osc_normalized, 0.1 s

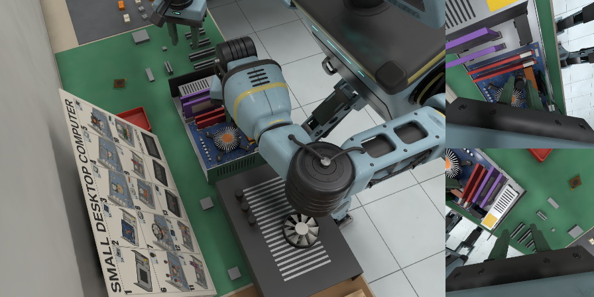R 401 -278 956, -1 0 -100, 70 -71 -1, 43. L 377 -75 860, 0 0 -100, -77 64 0, 23. Base. Camera 668 400 1641, -24 -45 -86, -87 50 -2

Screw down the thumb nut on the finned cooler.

[0.000, 0.000, 0.000, 0.000, 0.000, 0.000, 0.22, 0.001, -0.001, -0.002, 0.000, 0.000, 0.016, 0.59, 0.000, 0.000, 0.000]
